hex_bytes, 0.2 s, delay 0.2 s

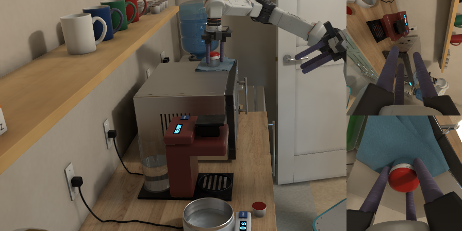R 135 470 1770, -8 100 2, 98 8 -18, 61. L 367 360 1194, -87 47 16, -46 -88 9, 40. Camera 793, -4 38 92, 100 10 0

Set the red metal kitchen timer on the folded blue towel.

80A8028088008008008BA800800800800800800A7F
